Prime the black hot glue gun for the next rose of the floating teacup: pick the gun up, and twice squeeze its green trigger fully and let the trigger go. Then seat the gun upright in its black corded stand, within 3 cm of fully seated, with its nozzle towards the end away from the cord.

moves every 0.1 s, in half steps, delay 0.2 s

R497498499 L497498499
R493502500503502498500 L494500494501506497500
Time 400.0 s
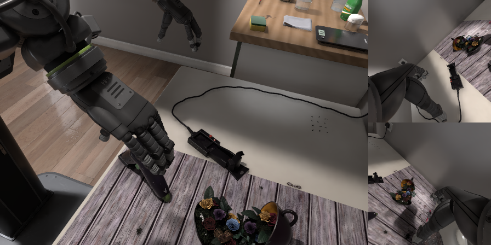C544 R488567307500600500594500466081t513490603i518589604m503589605r489590602l476588586e410531263 L501575403500600500406500534081t513510603i518411604m503410605r489410602l476412586e446552476

R485510503511504495500e484492489 L488504489501514494500
R474518505519508493500e471488481 L480510480502526492500
R466524506525512491500e465494475 L472514475502534489500
R460528509530514491500 L470516472503540486500
R459530510533516488500 L469518470502544484500
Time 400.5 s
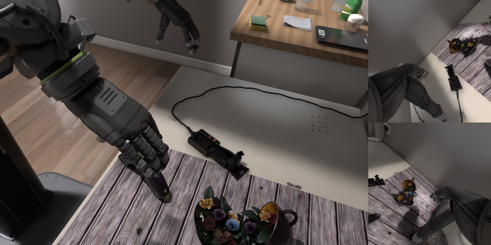C544 R486569308503600507593500464081t513490603i518589604m503589605r489590602l476588586e408530261 L500576401503600501410503543081t513510603i518411604m503410605r489410602l476412586e445553477

R458532508536516489500 L471518469502544484500
R458532508536516489500 L469518467503544486500
R458534508534514490500 L468518468503544486500
R457534511533514488500 L469518470503544486500
R457536511533516488500 L469518470502544484500
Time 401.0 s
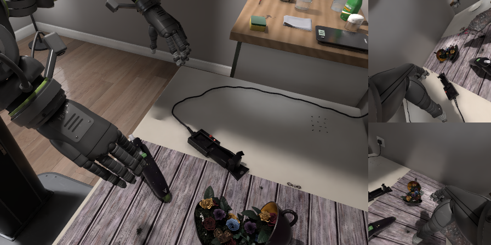C544 R478576311513594530588503453081t513490603i518589604m503589605r489590602l476588586e399535253 L494580395515599500429510570081t513510603i518411604m503410605r489410602l476412586e442554479

R457536511535516487500 L469518470502544484500
R457536511535516487500 L469520470502544484500
R457536511533514488500 L469520470503544486500
R458536513534514490500 L469520470503544486500
R458536513534514490500 L471518469503544486500
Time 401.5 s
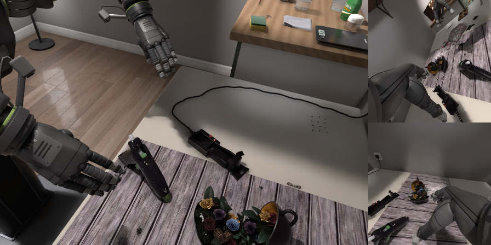C544 R469583314527582551582508444081t513490603i518589604m503589605r489590602l476588586e390545247 L488584388526597496458515589081t513510603i518411604m503410605r489410602l476412586e441555480

R459538514535516487500e460540485 L472518471502544484500
R462540515535516487500e463542490 L472518471502544484500e506508498
R464542518535516487500 L470518472502544484500e508504495
R468542521533514488500 L470518472503544486500
R470544524533514488500 L470520472503544486500
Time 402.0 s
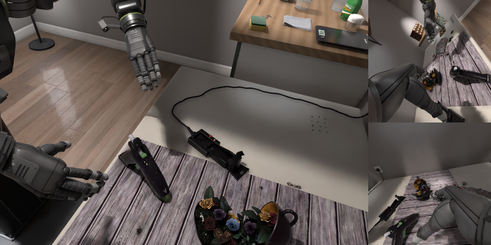C544 R461591317540564566577516438081t513490603i518589604m503589605r489590602l476588586e381554243 L482589381534593488491516598081t513510603i518411604m503410605r489410602l476412586e442557479

R476548525536514489500 L472520471503544486500
R480552527536516489500 L472520471503544486500
R481554529535516487500e488580515 L472518471505544485500
R481554534533516488500e486594523 L470518472504544483500
R485556536533516488500e477610531 L470518472502544484500
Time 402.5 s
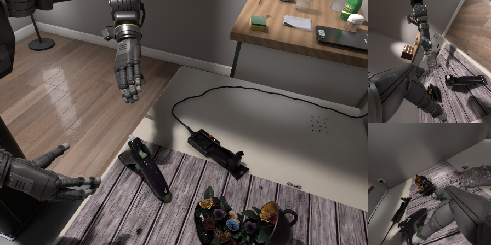C544 R456601323552542574571527435081t513490603i518589604m503589605r489590602l476588586e376567243 L476593374538590478526512596081t513510603i518411604m503410605r489410602l476412586e445559476

R489556538533516488500e464626547 L472520471503544486500
R493556538533516488500e446634561 L474522471503544486500
R493552533530514488500e434628571 L478526469503542486500
R493548530527514490500e430614576 L481532467501538487500
R494542528522512490500e434596575 L491540468502530489500
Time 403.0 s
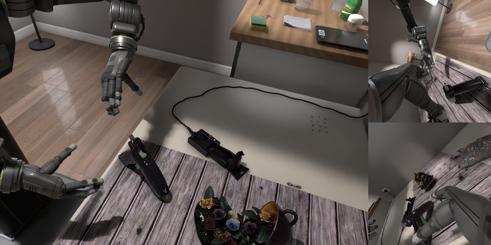C544 R455612331563518575566537435081t513490603i518589604m503589605r489590602l476588586e370591251 L471597368539586468557505582081t513510603i518411604m503410605r489410602l476412586e450562472

R496536524519510493500e440578574 L504550469503520493500
R497530518516508495500e449560566 L512550474
R497524514514508496500e457544556 L515544479
R497516509e471528540 L510530486
Re485516521 L505516492499500498500
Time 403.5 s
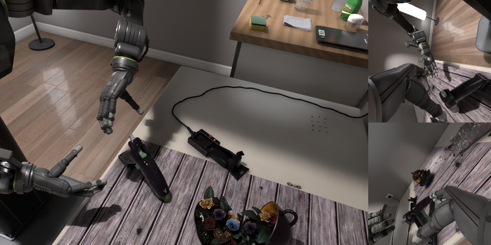C544 R454620336569503572564543436081t513490603i518589604m503589605r489590602l476588586e357611267 L471607361538584462571500571081t513510603i518411604m503410605r489410602l476412586e456567464

hold
hold
hold
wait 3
R496498500 L498496501
hold
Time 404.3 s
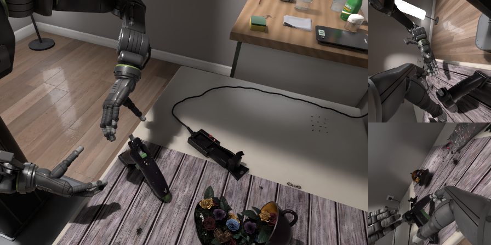C544 R454622337571500571563545436081t513490603i518589604m503589605r489590602l476588586e353615272 L472610359538584462571500571081t513510603i518411604m503410605r489410602l476412586e457569462

hold
L497498499
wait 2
L510526489t500497501i500503501m500503500r500503500l500502501
L521550477t500496501i500505501m500505500r500505500l500503502
L530568469t500495501m500505500r500505500
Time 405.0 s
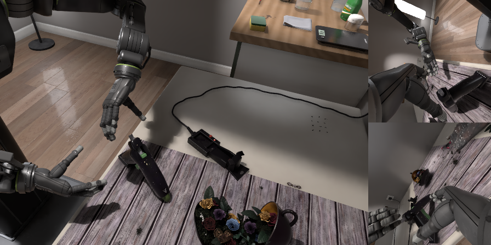C544 R454621337571500571563545436081t513490603i518589604m503589605r489590602l476588586e353615272 L472610359538584462571500571081t513510603i518411604m503411605r489410602l476412586e457569462

L532566468t500495500i500505500m500505500r500505500
L525558472t500494501i500503500m500501500l500503502
L519546478t500480501i500510501m500505500
L510530486t500499500i500501500m500502500r500501500
Lt500504499i500498500
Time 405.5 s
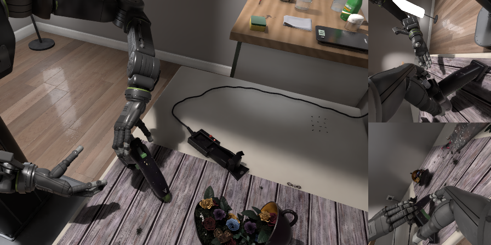C544 R454621337571501571563545436081t513490603i518589604m503589605r489590602l476588586e353615272 L479623353538584462571500570071t513502605i518419605m503417605r490418602l476417588e459575455

hold
hold
hold
Lt500495500i500504500m500505500r500505500l501502501
hold
Lt500495500m500505500r500505500l500503501
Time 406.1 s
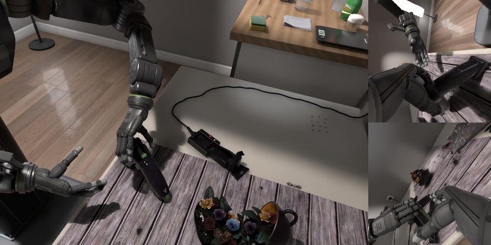C544 R454621337571500571563545436081t513490603i518589604m503589605r489590602l476588586e353615272 L480626352538584462571500571071t513502604i518419606m503419605r490418602l476418589e460577453

Lt500495500i500503500m500505500r500505500l500504502
Lt500495500i500503500m500505500r500505500
Lt500495500i500503500m500505500r500505500l500506501
Lt500496500i500503500m500505500r500505500l500508501
Lt500496500i500503500m500505500r500505500
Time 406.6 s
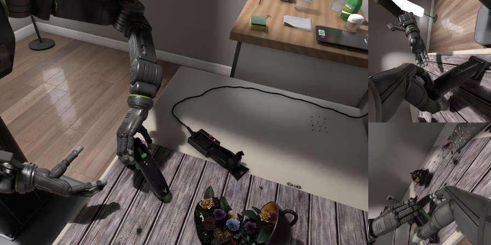C544 R454621337571500571563545436081t513490603i518589604m503589605r489590602l476588586e353615272 L480626352538584462571500571056t513494605i518424606m504427605r490426602l477422591e460577453

Lt500496500i500504500m500505500r500505500l500505500
Lt500496500m500505500r500505500l500505500
Lt500501500i500504500m500501500r500505500l500505500
Li500504500r500505500l500505500
Li500504500m500499500r500505500l500505500
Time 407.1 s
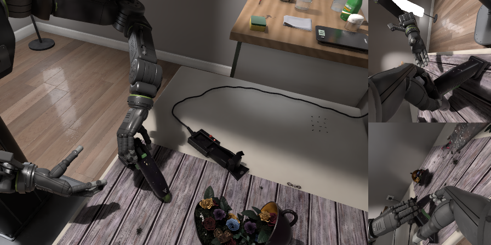C544 R454621337571500571563545436081t513490603i518589604m503589605r489590602l476588586e353615272 L480626352538584462571500571046t513490605i518429606m504433605r490434602l477433592e460577453

Li500505500r500505500l500505500
Li500505500r500505500l500505500
Lt500490499i500505499m500503499r500499500l500498500
Lt502471494i500513497m500508498
Lt504456485i500522494m500512497
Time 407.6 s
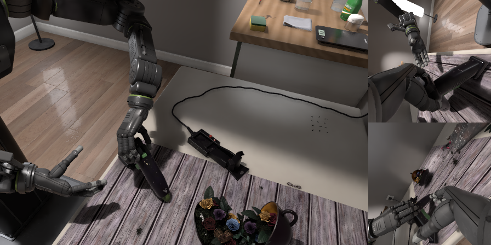C544 R454621337571500571563545436081t513490603i518589604m503589605r489590602l476588586e353615272 L480626352538584462571500571046t513492605i517435606m504433605r490442602l477441592e460577453

Lt505455481i499526492m500514496
Lt505455480i499529491m500517496r500501500l500501500
Lt505455480r500503500l500503500
Li499530490m501518495
hold
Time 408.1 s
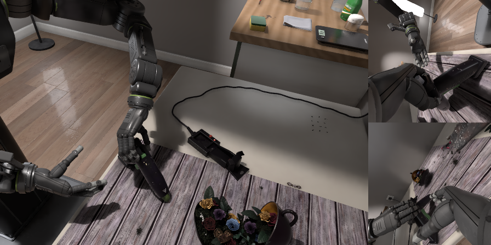C544 R454621337571500571563545436081t513490603i518589604m503589605r489590602l476588586e353615272 L480626352538584462571500571040t513486604i518434605m503434605r490440602l477438592e460577453

hold
L497476499
L498452501
L499428503497500499500e506464510
L500420507495500496500e503464515
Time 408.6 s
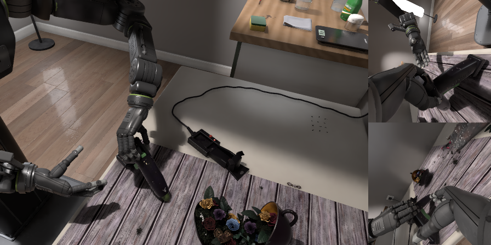C544 R454621337571500571563545436081t513490603i518589604m503589605r489590602l476588586e353615272 L480624352538584462571500571040t514486604i516434605m503434605r490442602l476440592e460577453

L501428513492500491500
L505444518488500489500
L506462520489500490500
L504474517490500492500
L502484511t503455480i501530491
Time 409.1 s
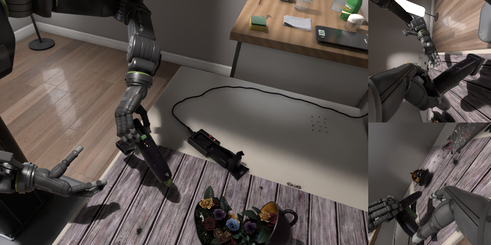C544 R454621337571500571563545437081t513490603i518589604m503589605r489590602l476588586e353615272 L481610354543580457571500571040t514486604i516434605m503434605r490442602l476440592e459571457

hold
hold
hold
R522498524501500502500t500502501i500498501m500497500r500497500l500498501e524522530
R549498550500500504500t500505501m500499500r500495500l500497502e544544562
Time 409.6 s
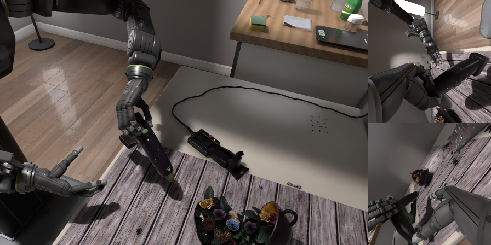C544 R454621337571500571563545436081t513490603i518589604m503589605r489590602l476588586e353615272 L481608356545577455571500571040t513486604i519434605m504434605r490442602l476440592e458570460

R571496571500500507500t500520504i500490503m500494501r500496500e563560595
R579496578501500509500t500502501i500497501m500497500e566560614
R575496576t500512501i500494501m500496500e557550618
R565498568500500504500t500493498i500503499m500500499e548538612
R552498555499500503500t500504500i500499500m500498500e540522588
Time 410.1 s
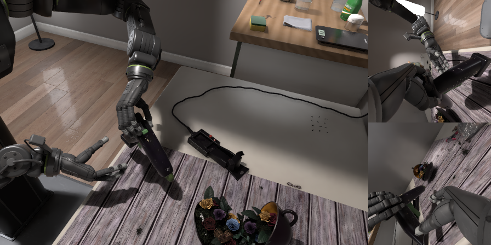C544 R466621348571503571561548437071t513500606i518583606m503584606r490585602l476585587e362623285 L482608356545577455571500571039t512486604i520434605m503434605r490442602l476440592e458570460

R540500543t500491498i500503499m500501500
R524500527t500494499
hold
R501498502i500501500
hold
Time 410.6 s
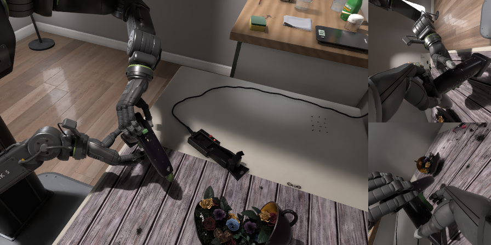C544 R476621359571504571560549437076t512495605i518584606m503584605r490585602l476585588e370628303 L482608356545577455571500571039t512486604i520434605m503434605r490442602l476440592e458570461

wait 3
R498500497
Lt506455480
hold
hold
R496496500500498500500t500503500i500498500m500497500r500497500l500498501
R492496503t500505500i500496500m500495500r500495500l500496502
R492494505m500495500r500495500
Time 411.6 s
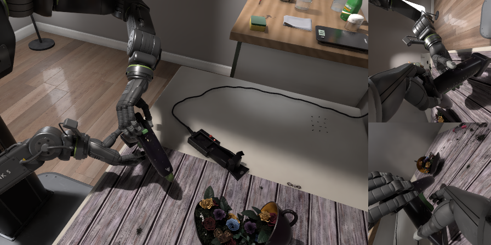C544 R476622359571504571560549437078t512494604i518585606m503585605r490585602l476585588e370628304 L481608356544577455571500571039t512486604i520434605m503435605r490442602l476440592e458570461

R492494505t500504500i500497500m500495500r500495500l500497501
Rt500504500i500497500m500495500r500495500l500496502
Rt500504500i500497500m500495500r500495500 Lt507455479i497531490
Rt500504500i500497500m500495500r500495500l500494502
Rt500504500i500502500m500499500r500495500l500496501
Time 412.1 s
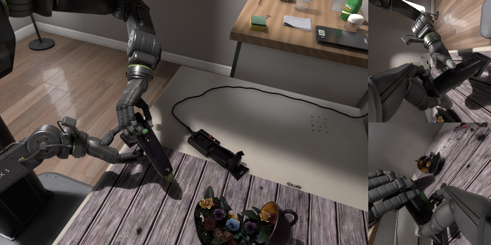C544 R475621360570504571561549437065t513500605i518579606m503577605r490578602l477580590e370628304 L481608356544577455571500571039t512486604i520434605m503435605r490442602l476440592e458570461

Rt501517500i500492501m500496500r500498500
Rt502536494i500481500m500490499
Rt504548486i499473498m500484498 Lt503455480i501530491
Rt505543486i499474497m500486497
Rt507540483i499468493m500481496r500497500l500496500
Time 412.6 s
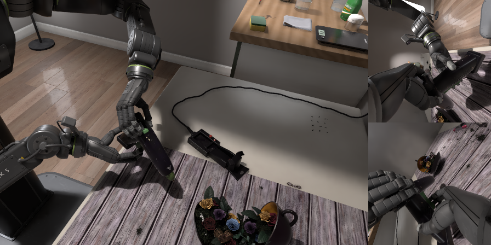C544 R475621360570504571561549437053t512509605i518576606m503574605r490572602l477574592e370628304 L482608356545577455571500571039t516486604i516434605m502435605r490442602l476440592e458570460

Rt508540482i499466492m501480495r500491500l500491500 Lt501456480i499532490
hold
R498498497500500500500m502485496l500495500
hold
hold
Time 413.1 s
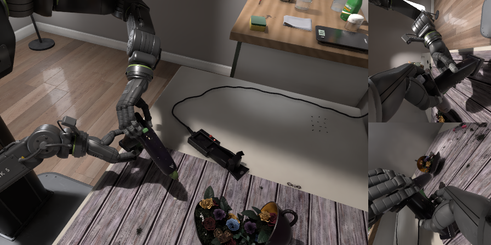C544 R475621360570505571561549437041t512516604i518573606m502566605r490565602l477567592e370629304 L482607356545577455570500571039t516486604i517433606m502435605r490442602l476440592e458570460

Lt500456480i500531490
Rt504532489i499475496m501489498
R501498494t501512498i499491500m500496500
R505500490t500499500i500501500m500501500r500501500l500501500
Rt500499500i500501500m500501500r500502500l500502500
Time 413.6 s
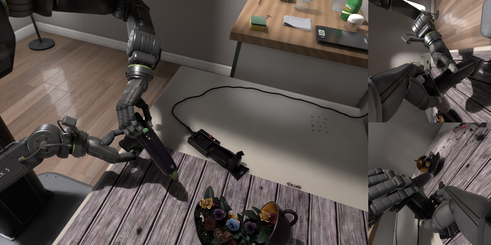C544 R475621360570505571560549437041t512516604i518573606m503566605r490564602l477565592e370629304 L482607356545577455570501571039t515486604i517433606m502435605r490442602l476440592e458570460

Rt501501499i500502500m501501499r500503500l500503500
Rt500503499i500501500m501499499r500503500l500503500 Lt501456480
Rt501500499i500504500m501502499r500507500l500507500
Rt501491500i499510499m502508500r500512500l500512498
Rt501488500i499512498m502511500r500513500l500512497
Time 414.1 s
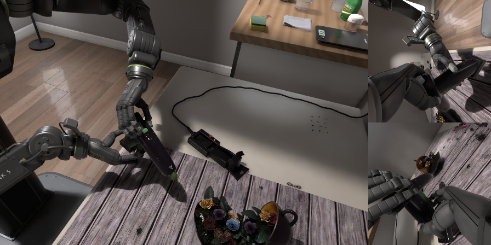C544 R476622359570505571560549437055t512507604i519578605m501573605r490566602l477568592e371628304 L481607356545577455571501571039t514486604i517433606m502435605r490442602l476440592e458570461

Rt500488500i499507499m503510500
Rt500505501i500495501m501497500r500496500l500492502 Lm502519494
R497498502t500507500i500492501m500495500r500496500l500488502
R495498503t500506500i500492501r500496500
R493498504t500504500i500495500m500495500r500496500l500494500
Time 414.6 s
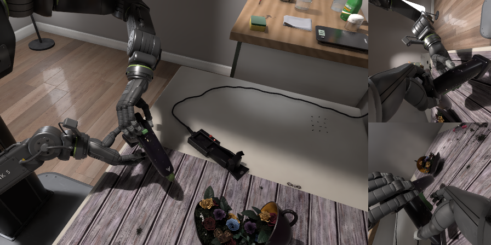C544 R476621359570505571560549437077t513496604i518588604m504583605r490579602l477579590e371628303 L481608356544577455571500571039t509485604i518434606m503434606r490442602l476440592e458570461

R492496505t500506500i500495500m500495500l500494500
Ri500495500m500495500r500495500l500493500 Lt507457481
Rt500501500i500495500m499500500r500495500l500494500
Rt500509500i500495501m500497500r500499500l500509500
Rt501529495i500485500m500492499r500501500 Lt508457481
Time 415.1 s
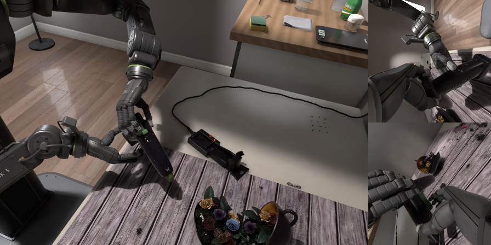C544 R475621360570505571560549437059t513505604i518578605m503576605r490572602l477564591e370629304 L481608356544577455571500571039t509485604i518434606m504434606r490442602l476440592e458570461

Rt503545486i500475498m501487498r500502500
Rt504545484i499472497m500486498
Rt507542482i499468493m500483497l501500500
Rt507540482i498464492r500494500l500494500 Lt508456480m501519494
Rt508541480i498463491m501487497r500491500l500491500
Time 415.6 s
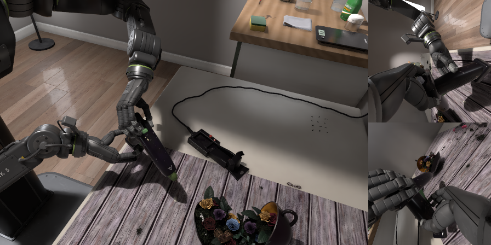C544 R475621360570505571560549437041t511518603i519575605m503568604r490571602l477573591e370629304 L482608356545577455571500571039t510486604i518434606m504434605r490442602l476440592e458570460

Rt505534487i498472495m501492499r500494500l500494500
R501500494501500497500t501513498i500491500m501498500r500502500l500503500
R506502491t499500500i501501500m500501500r500508500l500507500 L494498499500500500500t510456480
Rt500499500i501502500m500503500r500508500l500507500
R499498491i500502500m500502500r500506500
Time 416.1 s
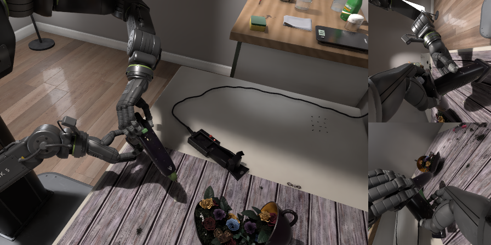C544 R475621360570505571561549437040t511516604i518574605m502564604r490564602l477566592e370629304 L482607356545577455571500571039t509486604i518434606m504434605r490442602l476440592e458570461

R480496480t501503499i500501500m501500500r500504500l500504500 L497498499
R460494459t501499499i500504500m501503500r500506500l501503500e465494456
R437492438t502489499i499510499m502509500r500509500l500509497e442488435
R424494425t502481499m502514500r500512500l500511495e424480423 L500498500
R421496425t501481499i499506499m501517500r500512500e418472424 L520496509498500501500
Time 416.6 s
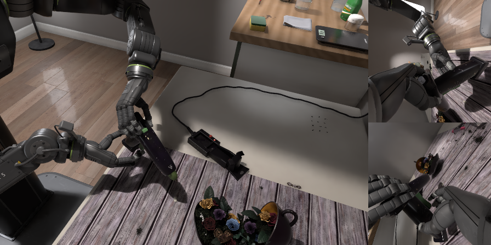C544 R474621356570504571561549437053t511510604i519579605m501571605r489575603l477576591e367628301 L482607356545577455571500571039t515486604i518434606m504435605r490442602l476440592e458570461

R427496430m501511500l499506497 L545496519496502500500
R438496440t500496500r500504499 L573498529494502502500
R448496453 L594498535494502502500
R466498469e458484479 L606498539494502502500t501455480m501516495
Re477494493 L612498542494502502500
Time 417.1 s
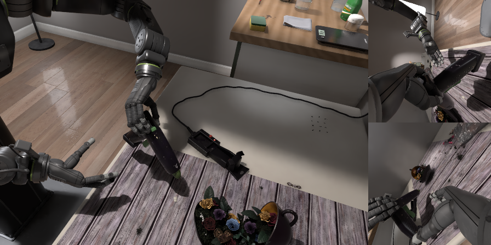C544 R458620340570504571561549437081t512489603i518589604m503589605r489590602l476587586e351622285 L488607358544577453572502570039t517487604i518434606m504436605r490442602l476440592e457571461

L612498542492502503500
R497498499 L614498544492500503500
L611498543492500503500t500455480
L610496541494500502500
L600498538494500502500e536494427
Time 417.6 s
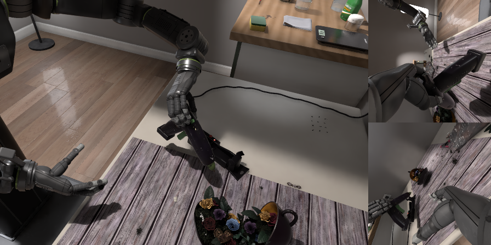C544 R454620337570504571561549437081t513490603i518589604m504590605r489590602l476588586e346620283 L512608367540575448573508568039t517486604i518434606m504436605r490442602l476440592e460574455

L591500534496500500500e538486419
L572512527497500499500
L553524520
L531532511500498500500
L512532504
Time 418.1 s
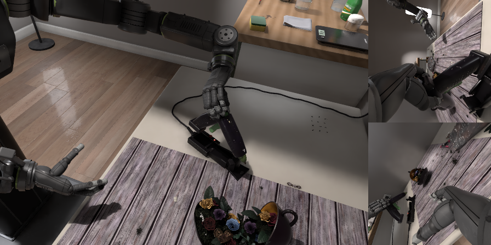C544 R454620337570504571561549437081t513489603i518589604m504590605r489590602l476588586e346620283 L534608376538573443574513566039t513486604i518434606m504435605r490442602l476440592e467573440

L501528502
L497520499502500499500
L496510500
hold
L496498500
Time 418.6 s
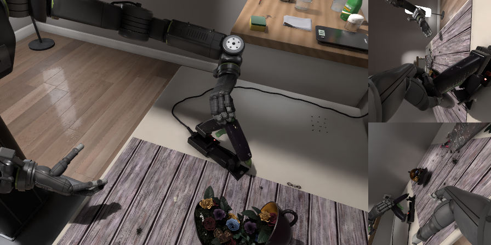C544 R454620337570504571561549437081t513489603i518589604m504590605r489590602l476588586e346620283 L538615377539573443573514567039t513486604i518434606m504435605r490442602l476440592e469574431

hold
hold
hold
hold
L496496498
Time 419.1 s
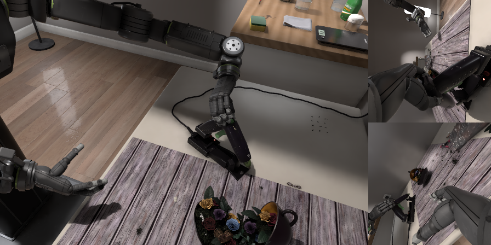C544 R454620337570504571561549437081t513489603i518589604m504590605r489590602l476588586e346620283 L538616377539573443573513567039t513486604i518434606m504435605r490442602l476440592e469574431

hold
L494496499
hold
L496496500
hold
hold
